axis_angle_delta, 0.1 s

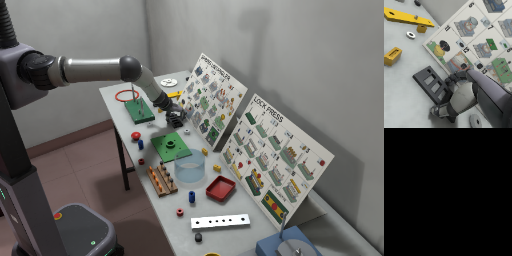R 547 -325 13, 4 10 -99, 91 -41 0, 60, tips 13 3 104, 20 75 105, 5 75 105, -8 34 55. Base. Camera -482 -1196 887, 66 49 -57, 59 -81 -2

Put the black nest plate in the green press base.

position: 0.0 0.0 0.0; rotation: 0.43 0.90 -0.01 0.2; gripper: 6.0; thumb: 0.0 0.2 0.0; index: 0.0 -0.1 0.0; middle: 0.0 0.0 0.0; ring: 0.0 0.0 0.1
base: 0.0 0.0 0.0
